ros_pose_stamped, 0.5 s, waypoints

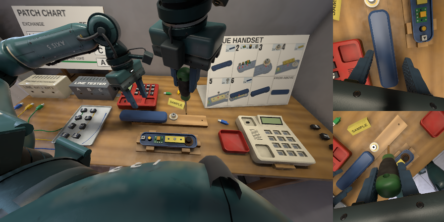R 333 67 242, 24 -7 -97, -27 -96 0, 32. L 348 224 126, -2 -25 -97, -100 8 0, 50. Base. Head 21 48. Camera 103 28 396, 63 24 -74, 35 -94 0
right_pose: {position: {x: 0.3334, y: 0.0668, z: 0.2415}, orientation: {x: 0.982, y: -0.135, z: 0.127, w: 0.020}}
right_gripper: {position: 0.0317}
left_pose: {position: {x: 0.3480, y: 0.2244, z: 0.1264}, orientation: {x: 0.674, y: -0.728, z: 0.085, w: 0.093}}
left_gripper: {position: 0.0505}
base: {forward: 0.0000, left: 0.0000, turn_left: 0.000}
head: {pan: 0.360, tilt: 0.836}

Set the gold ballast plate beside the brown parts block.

right_pose: {position: {x: 0.2973, y: 0.0692, z: 0.2489}, orientation: {x: 0.905, y: -0.426, z: 0.015, w: 0.007}}
right_gripper: {position: 0.0002}
left_pose: {position: {x: 0.3481, y: 0.2243, z: 0.1266}, orientation: {x: 0.674, y: -0.728, z: 0.086, w: 0.093}}
base: {forward: -0.0001, left: 0.0001, turn_left: 0.000}
